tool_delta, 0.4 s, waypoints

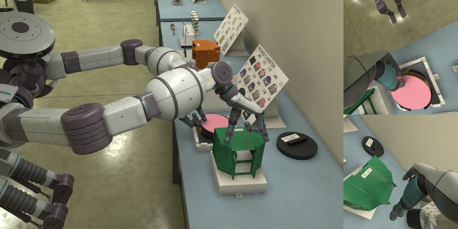R 261 698 902, 2 94 -35, 100 0 6, 81, tips 22 -11 153, 22 127 154, 9 54 92. L 129 842 1213, 70 71 6, 68 -69 26, 3, tips 21 -41 153, 24 -75 155, 9 -53 90. Base. Camera 933, 0 55 83, 100 0 0

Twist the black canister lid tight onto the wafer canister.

R494501483500500500501t500499500i500500500m500500500 L505484474496500499499t500499500i500500500m500499503 B500500500
